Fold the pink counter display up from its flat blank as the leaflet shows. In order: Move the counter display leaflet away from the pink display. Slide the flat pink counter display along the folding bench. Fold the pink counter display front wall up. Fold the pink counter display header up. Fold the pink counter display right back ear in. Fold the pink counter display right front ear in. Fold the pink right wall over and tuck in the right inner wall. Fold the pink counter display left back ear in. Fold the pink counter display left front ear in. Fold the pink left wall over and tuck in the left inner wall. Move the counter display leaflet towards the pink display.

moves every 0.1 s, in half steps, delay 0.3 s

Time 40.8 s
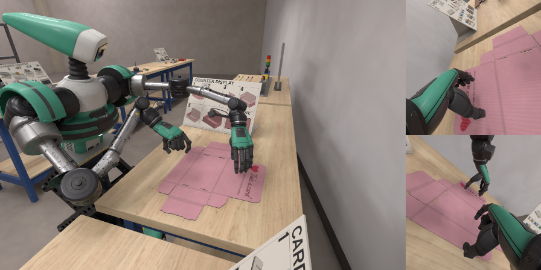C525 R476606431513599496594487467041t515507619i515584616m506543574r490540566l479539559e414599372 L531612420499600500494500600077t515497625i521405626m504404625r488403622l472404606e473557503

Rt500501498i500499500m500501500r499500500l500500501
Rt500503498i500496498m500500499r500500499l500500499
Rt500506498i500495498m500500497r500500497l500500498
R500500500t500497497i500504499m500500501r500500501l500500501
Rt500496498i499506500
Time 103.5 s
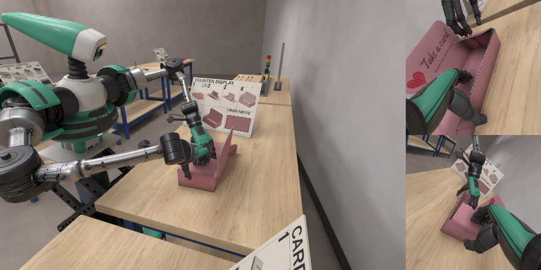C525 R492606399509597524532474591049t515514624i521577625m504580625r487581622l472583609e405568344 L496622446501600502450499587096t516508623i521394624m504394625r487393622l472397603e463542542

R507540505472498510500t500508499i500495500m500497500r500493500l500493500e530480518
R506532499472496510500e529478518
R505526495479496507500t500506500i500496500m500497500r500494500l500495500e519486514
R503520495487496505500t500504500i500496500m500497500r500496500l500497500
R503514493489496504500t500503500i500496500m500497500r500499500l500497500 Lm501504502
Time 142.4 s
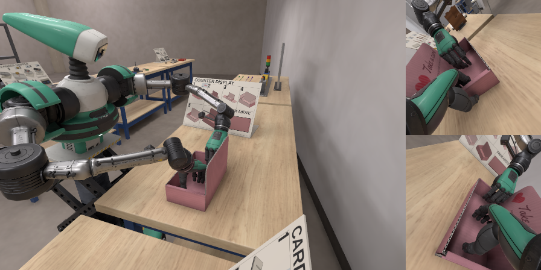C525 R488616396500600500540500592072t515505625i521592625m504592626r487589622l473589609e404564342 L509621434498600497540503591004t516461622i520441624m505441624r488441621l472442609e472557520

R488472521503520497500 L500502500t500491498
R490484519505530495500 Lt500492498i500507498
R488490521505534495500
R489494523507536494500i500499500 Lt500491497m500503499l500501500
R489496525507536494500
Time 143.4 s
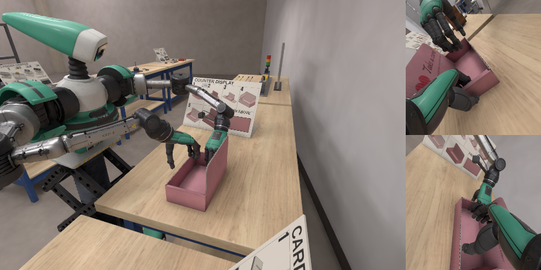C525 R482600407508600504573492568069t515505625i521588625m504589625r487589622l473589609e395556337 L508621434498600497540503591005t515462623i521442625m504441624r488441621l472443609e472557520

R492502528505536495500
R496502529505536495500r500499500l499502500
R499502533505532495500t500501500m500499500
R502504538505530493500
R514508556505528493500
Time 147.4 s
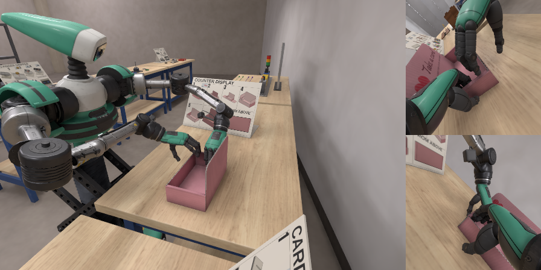C525 R485611433533594504594467507071t515506625i520594624m504588625r487588622l472591609e414566350 L508621434499600497540503591009t514464624i521440625m504440624r488440621l471442609e472557520

R498426492i500503501e501452496 L500460500t500502500m500498500l500498500
R475428469499502506500t500498500i500513502m500502500r500502500l500502499 L498448500t500505500i500495499m500496500r500496500l499494500
R459446441500506508500t500501500i500521503m500499500r500499500l500499500 L496450499i500497500m500498501r500497500l500491500e500476500
R451460427500508508500t500496500i501522501m500504500r500504500l500503499 L500448498t501507501i500494501m500494501r500494500l500491500e498470500
R446468422500508508500t500501500i501512500m500499500r500499500l500499501 L500450502i500498501m500497501r500497500
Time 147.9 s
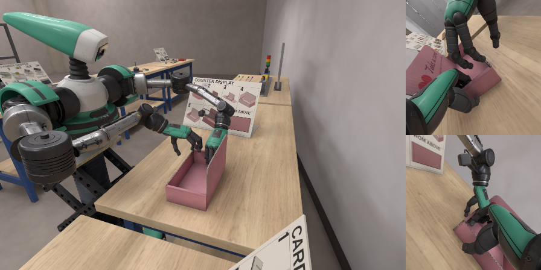C525 R486603432526597502596474507054t515506625i520562623m504588625r487588622l472591609e415560350 L509617434499600497540503591014t514467624i521438625m504438624r488437621l473440609e472555521

R444470422500508508500t500495500i500511500m500505500r500505500l500504499 L500450510502492500500t501506500i500496500m500495500r500495500l500495500
R445470424498508509500t500497500i500505500m500502500r500503500l500502499 L501450516504480501500t500502500i500499500m500499500r500499500l500498500
R445468424498508509500t500493500i500508500m500507500r500507500l500505498 L503448522504472501500t500504500i500496500m500496500r500497500l500496500
R444468422500506508500t500497500i500503500m500503500r500503500l500503499 L503448524504466501500t500502500i500498500m500498500l500498500
R444470422500506508500t500495500i500505500m500506500r500505500l500506497 L502448526507464503500t500503500i500497500m500496500r500497500l500497500e483460534
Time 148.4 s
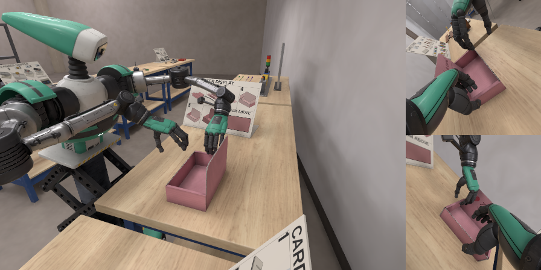C525 R472591413520598501598480500070t515504625i521589626m504590625r487590622l472592608e397554338 L509603434499600498538503592027t515474624i521432626m504432625r488431621l472429609e471548523

R444470422500508508500 L502450528507464503500m500498500e482456532
R447472426500508508500t500496500i500504500m500505500r500505500l500504498 L504450530506464501500t500503500i500497500m501497500r500497500l500498500
R455474432500506508500t500497500i500503500 L504450530506464501500l500498500
R467478450499504506500 L502448528507466503500t500503500i500498500m500498500r500498500l500498500
R479486468499504504500 L502450528507466503500i500498500m500498500r500498500l500498500
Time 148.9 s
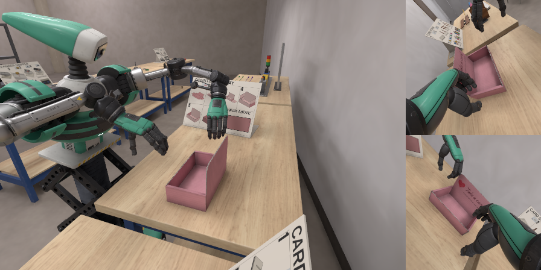C525 R457583393513599500599487493087t515496625i521598626m504598626r487598622l472598605e371552330 L509589441497600502508498600035t515478624i521428626m503427625r488427621l473425609e467539532

R490494484 L504450528506464501500t500502500l500498500
L504448530506464501500t500502500i500498500m500498500r500498500l500498500e479464515
L504448530507464503500t500502500i500498500m500498500r500498500l500498500
L504448528507464503500t500502500l500498500
L504452528507464503500t500502500i500498500m500498500r500498500l500498500
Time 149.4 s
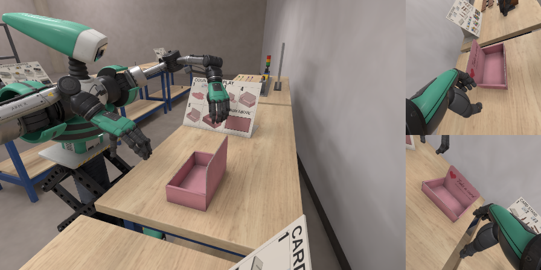C525 R448578381508600499599492490093t515493624i521601626m504601626r487601622l472601604e356552331 L511574450495600507471492595042t515482624i521424626m504424625r488424621l473422609e460528540

L504450528506464501500t500502500i500498500r500498500l500498500
L504448530508464500500t500502500i500498500m500498500r500498500l500498500
R498500500 L502450528508466500500t500502500i500498500m500498500r500498500l500498500e479466498
L503456524506470501500
L502464518504476501500
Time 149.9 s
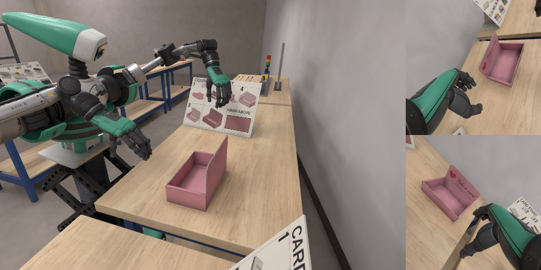C525 R449578381508600499599492489093t515493625i521601626m504601626r487601622l472601604e356551331 L512560458490599510441486579048t515484624i521422626m504421626r488421621l473419609e455521542

L500482510502488502500
L501494504
Lt501501500
hold
hold
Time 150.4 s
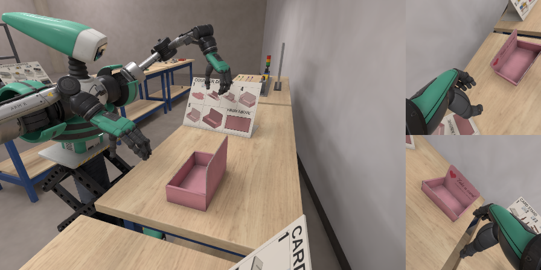C525 R448578381508600499599492489093t515493625i521601626m504601626r487601622l472601604e356551331 L512551463487598511426483564051t514486624i521420626m504420626r488420621l473417609e453517542

hold
L498500500
L496498501
hold
L498498500
hold
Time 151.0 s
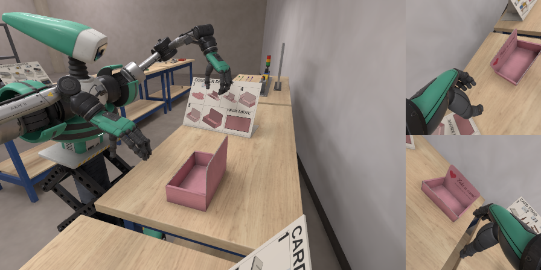C525 R448578381508600499599492489093t515493625i521601626m504601626r487601622l472601604e356551331 L512551463487598512426482565051t515487624i521420626m504420626r488420621l473417609e453517542

hold
L504498520500490500500
L509496541500478502500t500499500
L513496561499470504500
L517496570499466504500i500501500m500501500r500501500l500501500
L518496574500462502500
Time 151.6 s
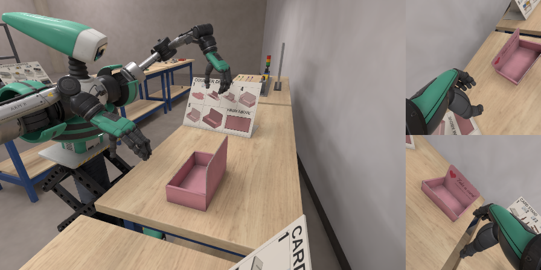C525 R448578381508600499599492489093t515493625i521601626m504601626r487601622l472601604e356551331 L513551468485598511421482559051t515487624i521420626m504420626r488420621l473417609e451517544

L518494574500462502500
L518494574501464504500e495524526
L518496574501464504500i500501500e497526523
L518496576501462504500t500499500m500501500
L518494574501462504500r500501500l500501500
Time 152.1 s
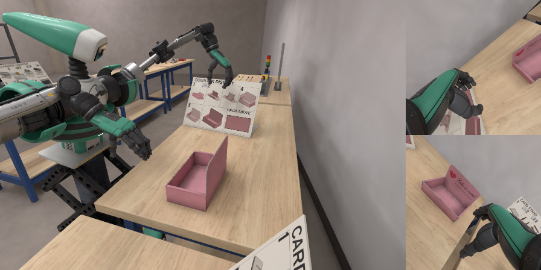C525 R448578381508600499599492489093t515493625i521601626m504601626r487601622l472601604e356551331 L517549485481598504407480532050t515486624i521421626m504421626r488420621l473418609e448520551

L516494572500462502500
L516494574500464502500i500501500
L518494574499464504500t500499500m500501500
L518496574499462504500t500498500r500501500l499501500
L518498574501462504500t500496500i500503500m500502500
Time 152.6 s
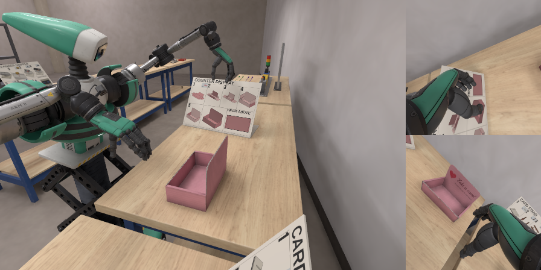C525 R448578381508600499599492489093t515493625i521601626m504601626r487601622l472601604e356551331 L522548507478597495403477495048t515485624i521422626m504422626r488421621l473419609e446525557

L516496574501464504500t499500500i500501500m500501500l500501500
L516494572501464504500t499500500
L516494572501464504500r500501500l500501500
L518496572500464502500t500499500e499492496
L518496572500462502500t501500500i500501500
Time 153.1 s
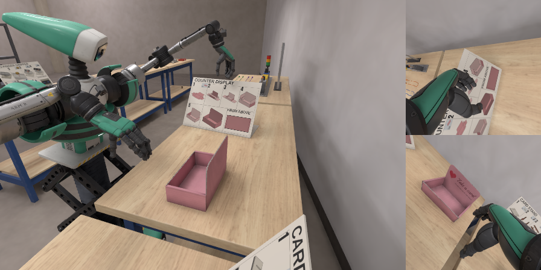C525 R448578381508600499599492489093t515493625i521601626m504601626r487601622l472601604e356551331 L527547525477596487410474465044t515483624i521424626m504423625r488422621l473420609e445527558

L516494574501462504500t500499500m500501500
L516496574501464504500r500501500l500501500
L516496572500464502500t500499500
L516496572500462502500i500501500r500501500l500501500
L514500565501462504500t500499500m500501500
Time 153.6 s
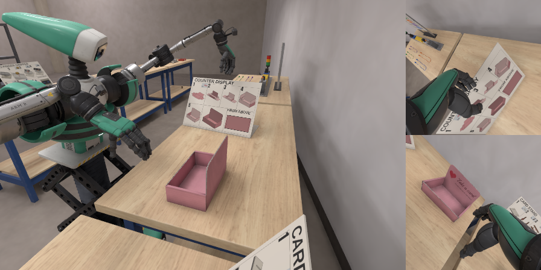C525 R448578381508600499599492489093t515493625i521601626m504601626r487601622l472601604e356551331 L531545545480596479429471436044t515483624i521424626m504424625r488423621l472421609e446525557

L509508553501466504500t500498500i500503500m500503500r500502500l500502500
L502524530500478502500t500496500m500501500r500503500l500503500
L497540507500488500500t501489498i500507498m500503499r500504500l500504500e488512521
L492548491t500497500i500502500m500503500
L488548482t500494499i500505499m500503499r500503500l500503500
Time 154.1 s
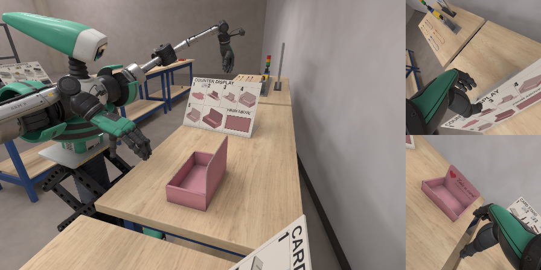C525 R448578381508600499599492489093t515493625i521601626m504601626r487601622l472601604e356551331 L535547562485595473456469416039t515481624i521427626m504426625r488425621l473423609e451525551

L487548476t499502501i500500501m500501500
L489548476t500498500i500502500m500501500r500504500l500503500
L489540480t501487497i500506498m500504499l500503500
L493530485t500499500i500501500m500503500l500502500
L496516493t500493499i500504500
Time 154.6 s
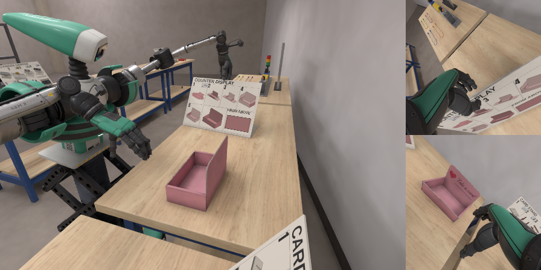C525 R448578381508600499599492489093t515493625i521601626m504601626r487601622l472601604e356552331 L533559558486595473457469415030t515475624i521431625m504429625r488429621l473427609e447530558

Lt499507502i500497501m500500501
hold
Lt500503501i500500501m500502500r499502500l500503500
Lt500498500i500501500m500501500
Lt501490498i500505499m500502500r500502500
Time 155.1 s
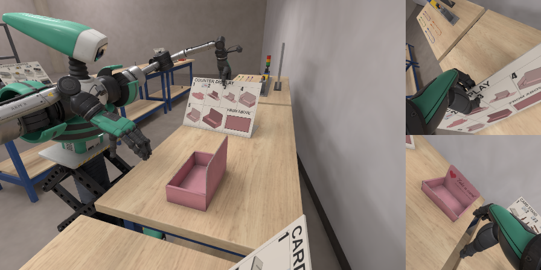C525 R448578381508600499599492489093t515493625i521601626m504601626r487601622l472601604e356552331 L531565555486595472457469415022t515470624i521434625m504432625r488432621l473430609e445533561

Lt500499500i500502500m499500500
Lt500494498i500505499m500502499r500503500l500503500
Lt499503501i500500501m500502500r500502500
Lt500498500i500502500m500501500r500502500
Lt501488496i499506498m500503499
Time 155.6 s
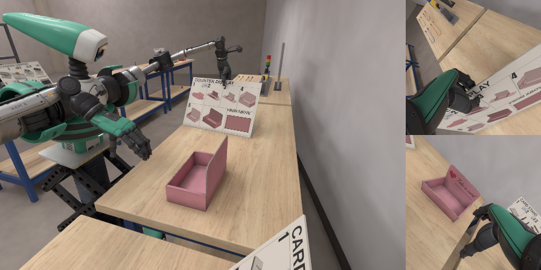C525 R448578381508600499599492489093t515493625i521601626m504601626r487601622l472601604e356552331 L531565555486595472457469415018t515468623i521436625m504433625r488434621l473432609e445533561

Lt500501501i500501500m500503501
Lt500496499i500504499m500502500
Lt501490496i500506498m500503499r500505500l500504500
Lt503477490i499513495m500506497r500503500l500503500
Lt502480492i499510497r500506500l500505500
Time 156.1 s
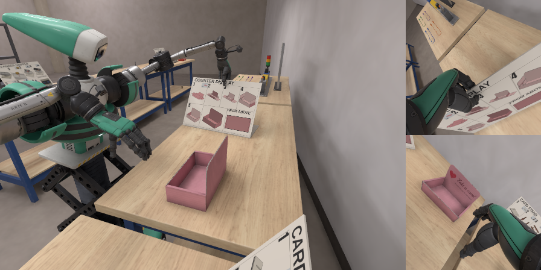C525 R448578381508600499599492489093t515493625i521601626m504601626r487601622l472601604e356552331 L531565555486595472457469415010t515464623i521441624m504437625r488437621l473435609e445533561

Lt502486495i500510497
Lt502484492i500514494m500503499
Lt503480489i499517492m501504498r501505498l500502499
Lt503478488m501504498l500503499
Lt503477487
L498500500t504475487i502519492m500506499l501501500
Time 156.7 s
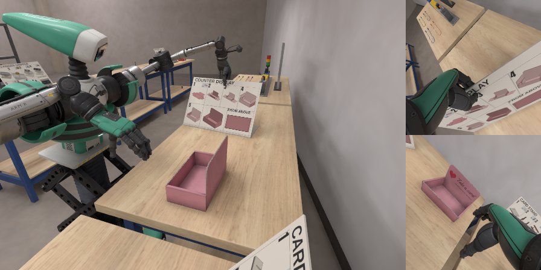C525 R448578381508600499599492489093t515493625i521601626m504601626r487601622l472601604e356552331 L531565555486595472457469415000t516456621i521444624m504442623r487442622l473440609e445533561

Lt505475487l501502500
Li502520491m500506498
hold
hold
L500484500493500506500
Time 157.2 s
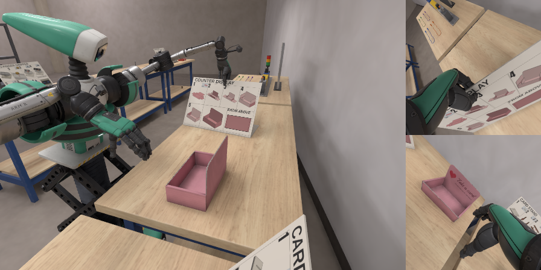C525 R448578381508600499599492489093t515493625i521601626m504601626r487601622l472601604e356552331 L531565555486595472457469415000t515456621i521445624m504443623r488443621l472441609e445533562

L500466502482500510500
L503454503476500511500t504473486i501522490m500507497r500503499
L501452504476500513500
L500454502478500513500
L500462500482500510500t504471484r500501500l500501500
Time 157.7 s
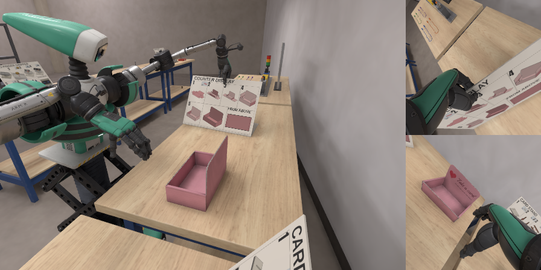C525 R448578381508600499599492489093t515493625i521601626m504601626r487601622l472601604e356552331 L531562555483593466458462418000t515456621i519444624m504444623r488444621l473442609e447531559

L500478500489500504500
hold
hold
Lr500502499l500501500
L498498500
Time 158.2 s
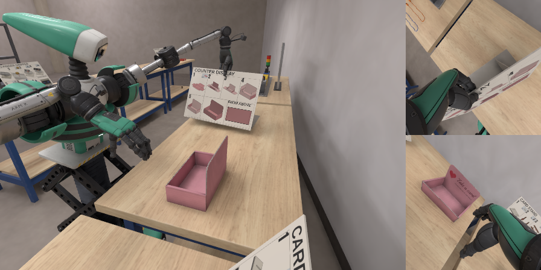C525 R448578381508600499599492489093t515493625i521601626m504601626r487601622l472601604e356552331 L532551555475583450463444426000t516457622i520445625m504444623r488444621l473443609e456527546

hold
L494498489500508500500
L482498475500522500500
L476498464500534500500
L473498461500538500500
